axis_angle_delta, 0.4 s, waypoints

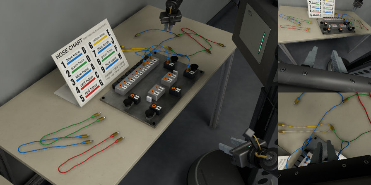R 344 -534 186, 2 -31 -95, -100 -6 0, 13. L 385 436 329, 30 -81 -50, -94 -34 0, 40. Base. Camera 825 1118 1232, -14 -73 -67, -98 18 1

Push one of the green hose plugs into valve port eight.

right position: -0.8 5.3 -2.4; rotation: 0.01 0.00 1.00 20.8
left position: 0.0 0.0 0.0
base: 0.0 0.0 0.0
